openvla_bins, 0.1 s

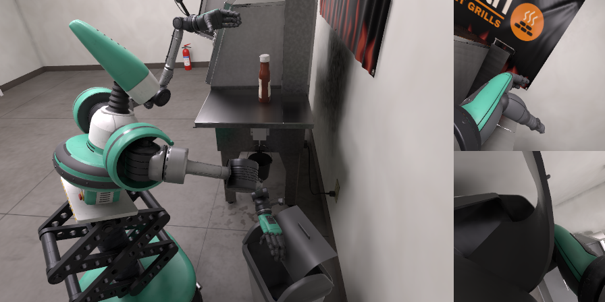R 173 387 1077, -13 99 8, 44 13 -89, 96, tips 15 -20 119, 21 114 120, 4 115 121, -13 115 117, -28 112 97. L -9 -477 1034, 48 61 -63, -84 53 -13, 96, tips 15 12 123, 21 -106 124, 4 -106 125, -13 -107 122, -28 -104 102. Camera 1386, -7 -83 -55

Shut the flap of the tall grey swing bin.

127 124 126 128 128 128 255 128 130 129 128 126 130 128 126 130 128 126 129 128 126 129 128 128 128 128 128 128 255 128 128 128 128 128 128 128 128 128 128 128 128 128 128 128
